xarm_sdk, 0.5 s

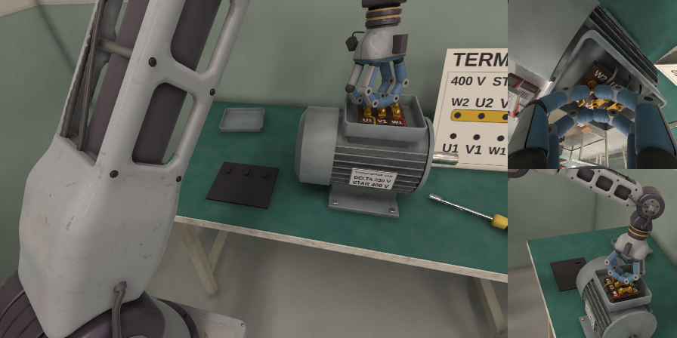R 819 -312 231, -27 -11 -96, 63 -77 -9, 5, tips 19 -10 130, 18 10 131, -18 7 130, -18 -6 129. Base. Camera 275 -214 535, 70 23 -68, 25 -96 -7
arm.set_servo_cartesian([818.7, -311.8, 231.2, -174.6, 15.8, 41.0])
arm.set_gripper_position(30)
arm.move_thumb(18.7, -10.1, 130.5)
arm.move_index(18.4, 10.5, 131.1)
arm.move_middle(-18.4, 6.7, 129.5)
arm.move_ring(-18.4, -5.5, 129.5)
base.move(0.0, 0.0, 0.0)

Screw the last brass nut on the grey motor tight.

arm.set_servo_cartesian([818.8, -311.4, 230.1, -174.6, 15.9, 41.1])
arm.set_gripper_position(94)
arm.move_thumb(18.7, -13.9, 130.5)
arm.move_index(18.4, 15.6, 131.1)
arm.move_middle(-18.4, 11.1, 130.0)
arm.move_ring(-18.4, -9.9, 130.0)
